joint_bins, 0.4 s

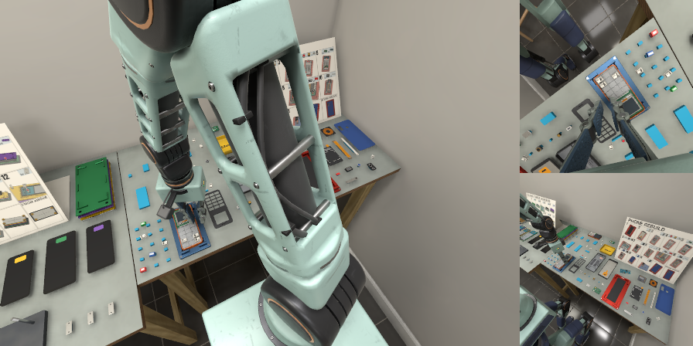R joints -23 19 -3 133 3 28 39, 352 116 60, 0 0 -100, 37 93 0, 18. Torso joints 330. Base. Camera -13 101 660, 55 -28 -78, -45 -89 0

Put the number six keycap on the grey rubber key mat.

127 134 115 119 139 132 161 33 128 128 128 128
